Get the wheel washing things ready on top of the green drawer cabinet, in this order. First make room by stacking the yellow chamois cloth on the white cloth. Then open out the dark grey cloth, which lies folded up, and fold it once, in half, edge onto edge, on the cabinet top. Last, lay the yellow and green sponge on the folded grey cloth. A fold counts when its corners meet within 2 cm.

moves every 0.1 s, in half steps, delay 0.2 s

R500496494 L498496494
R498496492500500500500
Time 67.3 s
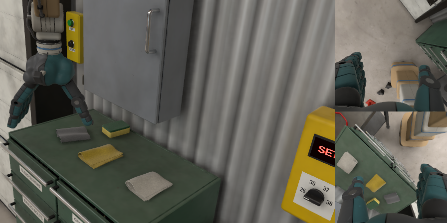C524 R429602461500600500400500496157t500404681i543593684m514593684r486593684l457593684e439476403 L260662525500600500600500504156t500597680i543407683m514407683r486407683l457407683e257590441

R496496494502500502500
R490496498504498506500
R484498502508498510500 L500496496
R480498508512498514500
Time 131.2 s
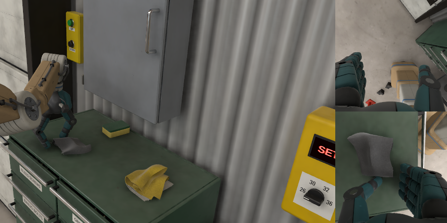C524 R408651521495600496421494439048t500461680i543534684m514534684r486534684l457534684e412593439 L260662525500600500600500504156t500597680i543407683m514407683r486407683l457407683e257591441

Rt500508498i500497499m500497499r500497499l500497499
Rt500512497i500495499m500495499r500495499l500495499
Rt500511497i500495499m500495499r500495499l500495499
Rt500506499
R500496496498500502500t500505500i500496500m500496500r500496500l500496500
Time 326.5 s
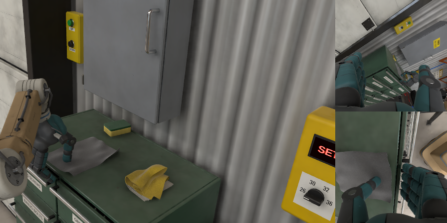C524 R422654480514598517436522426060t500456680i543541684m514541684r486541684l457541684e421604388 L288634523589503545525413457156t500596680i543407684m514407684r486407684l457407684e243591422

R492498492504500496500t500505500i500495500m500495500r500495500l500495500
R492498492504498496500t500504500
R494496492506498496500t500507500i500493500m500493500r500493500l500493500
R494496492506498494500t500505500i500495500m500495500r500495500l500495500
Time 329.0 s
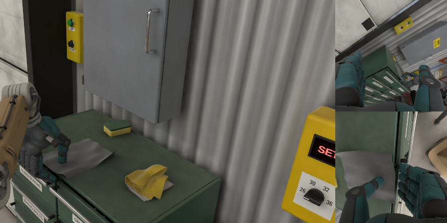C524 R421654479520595523438530428044t500464681i543533684m514533684r486533684l457533684e416607382 L287634523589503545525413457156t500596680i543407684m514407684r486407684l457407684e243591422

hold
hold
R500498498t500500499
hold
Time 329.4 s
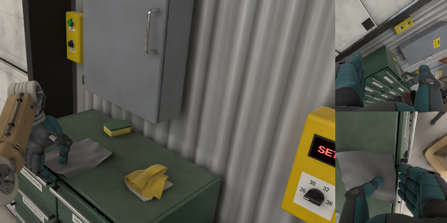C524 R421654479517596520437527427045t500463681i543533684m514533684r486533684l457533684e418606384 L288633523589503545525413457156t500596680i543407684m514407684r486407684l457407684e243591422

R500500498
hold
Rt500499500
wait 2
Ri500499500m500499500r500499500l500499500
R498500496502500498500t500503499i500497499m500497499r500497499l500497499
R496500494502500496500t500503501i500496500m500496500r500496500l500496500
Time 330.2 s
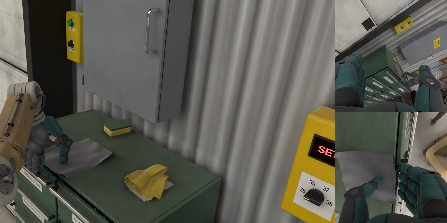C524 R421655479518596520437527427045t500463680i543533684m514533684r486533684l457533684e418606384 L288633523589503545525413457156t500596680i543407684m514407684r486407684l457407684e243591422

R494498492504500496500t500504499i500498499m500498499r500498499l500498499
R494498492504500496500t500499500i500499500m500499500r500499500l500499500
R496498492504498496500t500504500i500497500m500497500r500497500l500497500
R496498494504498496500
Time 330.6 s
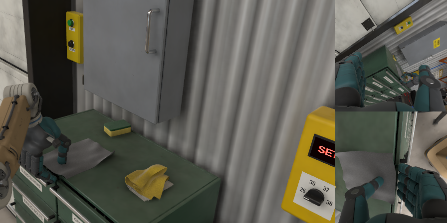C524 R420655478520595523438531428040t500465680i543530683m514530683r486530683l457530683e415608381 L288633523589503545525413457156t500596680i543407684m514407684r486407684l457407684e243591422

hold
Rt500502500
Rt500509498i500496499m500496499r500496499l500496499
Rt500502500i500500501m500500501r500500501l500500501
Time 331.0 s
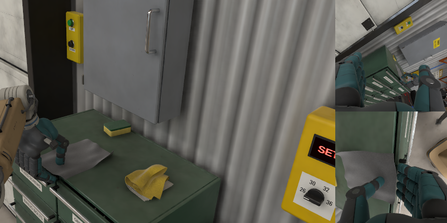C524 R420655478522594525439533428035t500467680i543528683m514528683r486528683l457528683e413608380 L287633523589503545525413457156t500596680i543407684m514407684r486407684l457407684e243591422

Rt500505499i500498500m500498500r500498500l500498500
Rt500506498i500497499m500497499r500497499l500497499
Rt500504499i500497499m500497499r500497499l500497499
Rt500502500
Ri500500501m500500501r500500501l500500501
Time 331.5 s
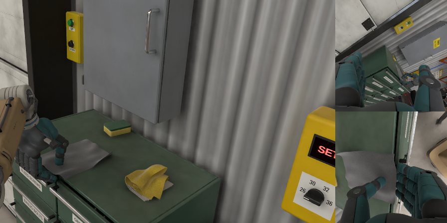C524 R420655478522594525439533428028t500471679i543525683m514525683r486525683l457525683e413608380 L288633523589503545525413457156t500596680i543407684m514407684r486407684l457407684e243591422

Rt500499501
hold
R502498500498500504500t500504499i500498499m500498499r500498499l500498499
R504496502494502508500t500510497i500495498m500495498r500495498l500495498
R506492506490500510500t500518494i500492497m500492497r500492497l500492497
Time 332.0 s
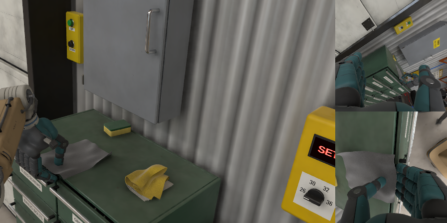C524 R420655478522594525439533428028t500471679i543525684m514525684r486525684l457525684e413608380 L287633523589503545525413457156t500596680i543407684m514407684r486407684l457407684e243591422

R506492506486500512500t500520493i500492498m500492498r500492498l500492498
R506492504484500514500t500517494i500493498m500493498r500493498l500493498
R506490504480498516500t500512496i500494499m500494499r500494499l500494499
R506486504480498516500t500509497i500494499m500494499r500494499l500494499
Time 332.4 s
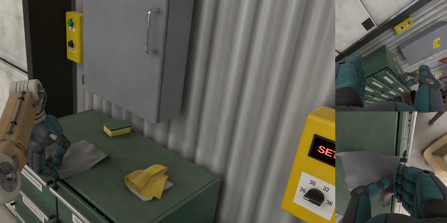C524 R421654479515597517437523426006t500486675i543517681m514517681r486517681l457517681e419606385 L288633523589503545525413457156t500596680i543407684m514407684r486407684l457407684e243591422

R506486504484498516500t500507498i500494499m500494499r500494499
R504488502490498510500t500506498i500495499m500495499r500495499l500495499
R502492500494500504500t500507498i500495499m500495499r500495499l500495499
R498496498
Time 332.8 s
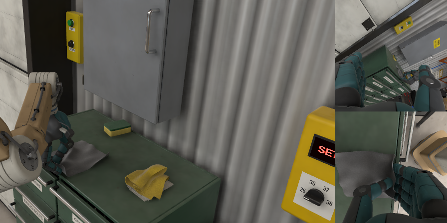C524 R422652480503600504436505423000t500491674i543513681m514513681r486513681l457513681e427599396 L288634524589503545525413457156t500596680i543407684m514407684r486407684l457407684e243591421

Rt500506498i500496499m500496499r500496499l500496499
Rt500504499i500496499m500496499r500496499l500496499
Rt500502501i500497500m500497500r500497500l500497500
Rt500501501i500498500m500498500r500498500l500498500
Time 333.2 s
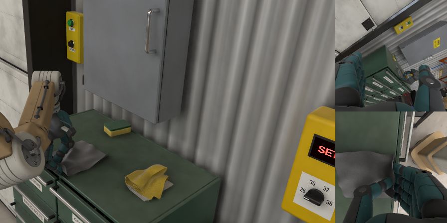C524 R422652480502600503436504423000t500491674i543513681m514513681r486513681l457513681e427599396 L288634523589503545525413457156t500596680i543407684m514407684r486407684l457407684e243591421

R498498498t500500501
Rt500498502l500499500
Rt500496502i500499500m500499500r500499500
Rt500495503i500500501m500500501r500500501l500500501
Rt500494503i500501501m500501501r500501501l500501501
Rt500494503
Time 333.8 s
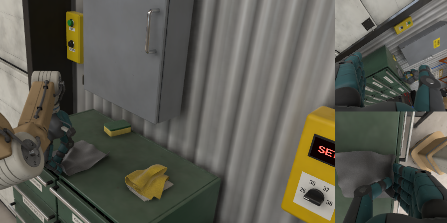C524 R422652480502600503436504423000t500489676i543512682m514512682r486512682l457512682e427599396 L288633523589503545525413457156t500596680i543407684m514407684r486407684l457407684e243591422

hold
hold
hold
Rt500498501
Rt500501500i500499500m500499500r500499500l500499500
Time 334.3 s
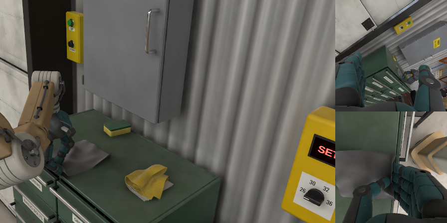C524 R422652480502600503436504423004t500483679i543513683m514513683r486513683l457513683e427599396 L288633523589503545525413457156t500596680i543407684m514407684r486407684l457407684e243591421

Rt500505498i500498499m500498499r500498499l500498499
Rt500510496i500496498m500496498r500496498l500496498
Ri500496499m500496499r500496499l500496499
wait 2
Ri500497499m500497499r500497499l500497499
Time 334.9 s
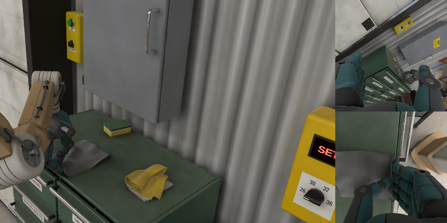C524 R422652480502600503436504423000t500488677i543510682m514510682r486510682l457510682e427599396 L288633523589503545525413457156t500596680i543407684m514407684r486407684l457407684e243591422

Rt500506498
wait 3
R494484492510500492500
R490472486520502484500
R488468484522502482500
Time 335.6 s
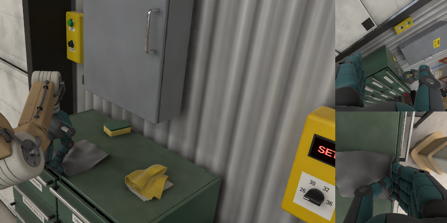C524 R422652480503600503436505423000t500488678i543510682m514510682r486510682l457510682e427599396 L288634523589503545525413457156t500596680i543407684m514407684r486407684l457407684e243591421

R486470486522502482500
R484472486522502480500
R484470482522502480500
R482470482524500480500
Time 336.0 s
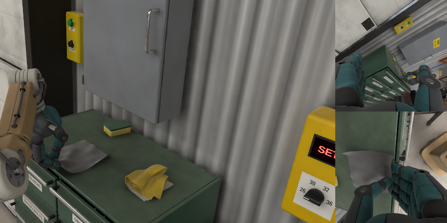C524 R419645478518596522438529427000t500489678i543510682m514510682r486510682l457510682e419606384 L288633523589503545525413457156t500596680i543407684m514407684r486407684l457407684e243591422

R484472482522500480500
R490480486514502486500i500497499m500497499r500497499
Rl500497499
hold
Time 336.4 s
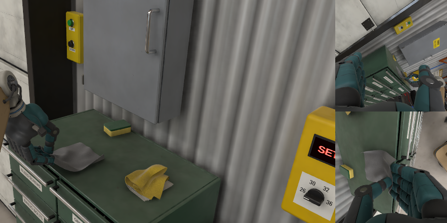C524 R416640475529589535442545433000t500489677i543510682m514510682r486510682l457510682e408610375 L288633523589503545525413457156t500596680i543407684m514407684r486407684l457407684e243591422

hold
hold
hold
R500496494
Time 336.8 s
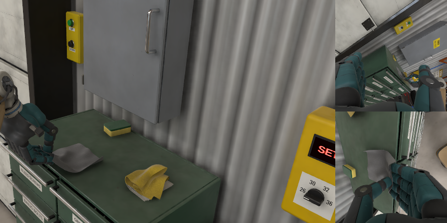C524 R416640475530588536442547433000t500489677i543510682m514510682r486510682l457510682e405611374 L288633524589503545525413457156t500596680i543407684m514407684r486407684l457407684e243591422

hold
hold
hold
R504482500492502506500
R508466504484502514500
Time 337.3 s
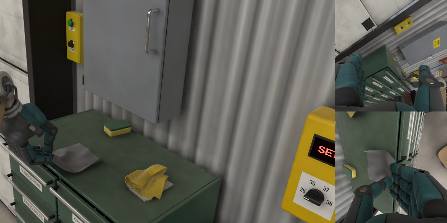C524 R416639474530588536442547433000t500489677i543510682m514510682r486510682l457510682e405611374 L287633523589503545525413457156t500596680i543407684m514407684r486407684l457407684e243591422

R516464514480502518500
R526472522478502518500
R534478528478502520500
R536482532478502520500
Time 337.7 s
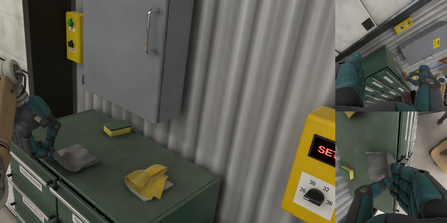C524 R418635476524593527438536430000t500489677i543510682m514510682r486510682l457510682e417607383 L287633523589503545525413457156t500596680i543407684m514407684r486407684l457407684e243591422

R534488532478502520500
R534494534480502520500
R534500534480500520500
R532502530482500520500
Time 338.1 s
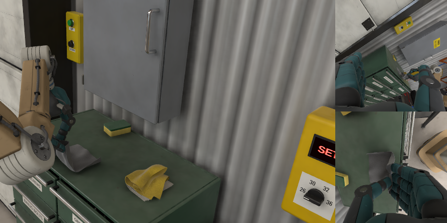C524 R425632483511599510433515427000t500489677i543510682m514510682r486510682l457510682e434594399 L288634523589503545525413457156t500596680i543407684m514407684r486407684l457407684e243591421

R518500516490500512500
R504496502
hold
hold
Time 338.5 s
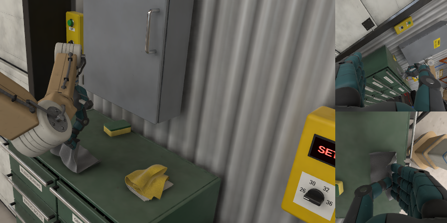C524 R431634489497600497432496427000t500489677i543510682m514510682r486510682l457510682e438586410 L288634524589503545525413457156t500596680i543407684m514407684r486407684l457407684e243591421

hold
hold
R498498500
hold
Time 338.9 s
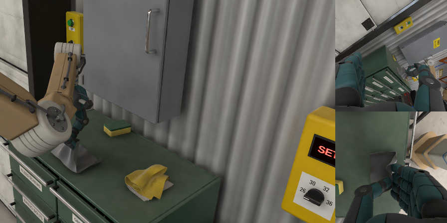C524 R431633489498600498432497427000t500489677i543510682m514510682r486510682l457510682e438586409 L287633523589503545525413457156t500596680i543407684m514407684r486407684l457407684e243591421

hold
hold
hold
R498496498
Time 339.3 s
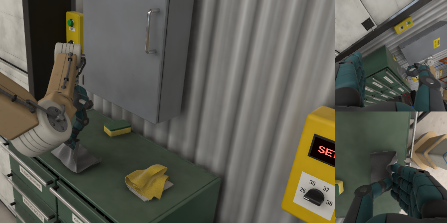C524 R431633489498600498432497427000t500489677i543510682m514510682r486510682l457510682e438586409 L288633524589503545525413457156t500596680i543407684m514407684r486407684l457407684e243591421

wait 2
R510502508496502504500
R520508520492502506500
R524510526492502508500
R520512524492502508500
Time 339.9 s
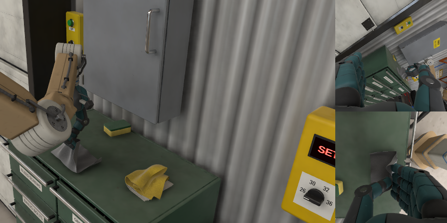C524 R433634491496600495432494427000t500489677i543510682m514510682r486510682l457510682e438584413 L288633523589503545525413457156t500596680i543407684m514407684r486407684l457407684e243591421

R520514520494502504500
R518516518498500502500
R518518516500500502500
R516520514500500502500
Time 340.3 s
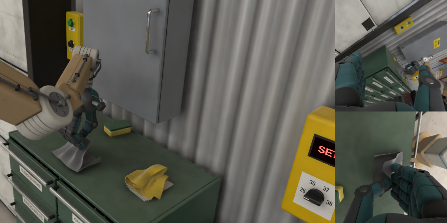C524 R437638496491599490431486429000t500489678i543510682m514510682r486510682l457510682e436581420 L288634524589503546525413457156t500596680i543407684m514407684r486407684l457407684e243591421

R512522512
R508522510502500496500
R506522506
R506518504
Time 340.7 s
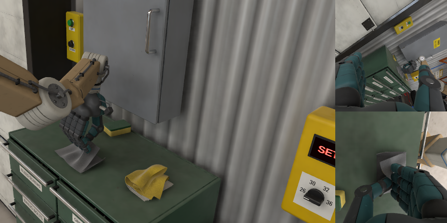C524 R441644500489599488432484429000t500489678i543510682m514510682r486510682l457510682e433578425 L288634523589503546525413457156t500596680i543407684m514407684r486407684l457407684e243591421

R504508500
R500500498
hold
hold
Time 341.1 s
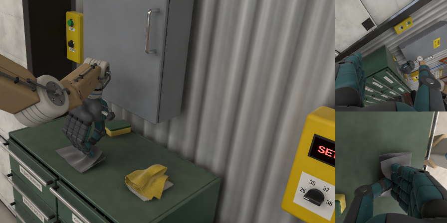C524 R443648502490599489432485428000t500489678i543510682m514510682r486510682l457510682e432578427 L288634524589503545525413457156t500596680i543407684m514407684r486407684l457407684e243591421

hold
hold
R498494496
R496494494
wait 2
R498494496
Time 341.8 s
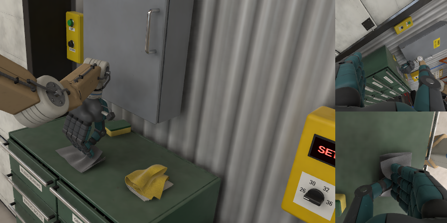C524 R443648501490599489432485428000t500489678i543510682m514510682r486510682l457510682e432578426 L288634523589503545525413457156t500596680i543407684m514407684r486407684l457407684e243591421

hold
R498498498t500511495i500494498m500494498r500494498l500494498
R498504498t500515492i500492497m500492497r500492497l500492497
R498506498504500498500t500513494i500494498m500494498r500494498l500494498
R502502502506500496500t500504498i500501499m500500499r500500499l500501499
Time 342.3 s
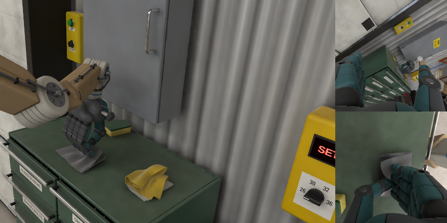C524 R443648502490599489432485428000t500489677i543509682m514509682r486509682l457509682e432578426 L288634523589503545525413457156t500596680i543407684m514407684r486407684l457407684e243591421

R508500506508502492500t500493502i500507501m500507501r500507501l500507501
R508498508510502490500t500484503i500515501m500515501r500515501l500515501
R508496506510500490500t500488503i500508501m500509501r500509501l500508501
R508494506510500490500t500487502i500509501m500510501r500510501l500509501
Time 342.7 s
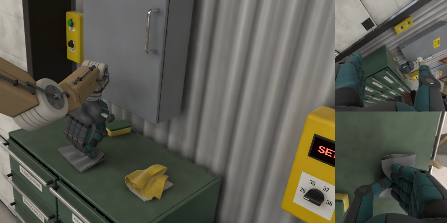C524 R444650503494600494431491429000t500488678i543513683m514513683r486513683l457513683e432579425 L288633523589503545525413457156t500596680i543407684m514407684r486407684l457407684e243591421

R508492508510500492500t500494501i500502500m500502500r500502500l500502500
R506492508510500492500t500491500i500507500m500507500r500507500l500507500
R506486504t500488500i500511500m500511500r500511500l500511500
R502476500502500498500t500483500i500516500m500516500r500516500l500516500
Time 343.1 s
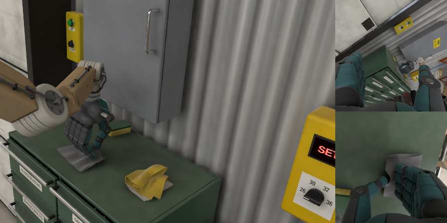C524 R447649506502600502430502428023t500475680i543523683m514523683r486523683l457523683e433582421 L288634523589503545525413457156t500596680i543407684m514407684r486407684l457407684e243591421

R494460492t500484500i500515500m500515500r500515500l500515500
R484446480
R474434468
R464430458
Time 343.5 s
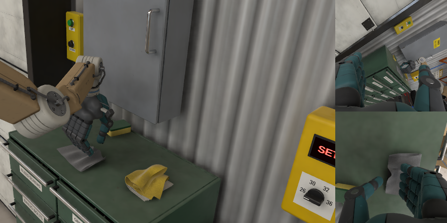C524 R446644505502600503430504428052t500461680i543538684m514538684r486538684l457538684e434581421 L288634524589503545525413457156t500596680i543407684m514407684r486407684l457407684e243591421

R470444464
R484472480
hold
hold
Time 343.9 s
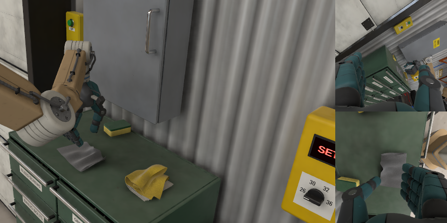C524 R440631498503600504431505428060t500456680i543541684m514541684r486541684l457541684e439582414 L288633523589503545525413457156t500596680i543407684m514407684r486407684l457407684e243591421

hold
hold
R526514520508506492500t500503500i500497500m500497500r500497500l500497500
R552534544514512486500i500499500m500499500r500499500l500499500
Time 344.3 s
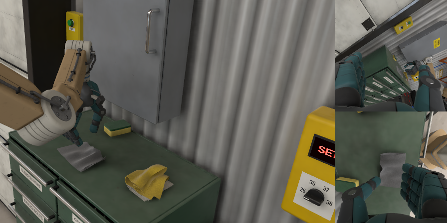C524 R441632499502600503430503428060t500456680i543541684m514541684r486541684l457541684e439582415 L288634524589503545525413457156t500596680i543407684m514407684r486407684l457407684e243591421

R558542550514514484500t500511498i500495499m500495499r500495499l500495499
R550536544514512486500t500504500i500496500m500496500r500496500l500496500
R530530524510506490500t500504500i500495500m500495500r500495500l500495500
R510524506i500500501m500500501r500500501l500500501
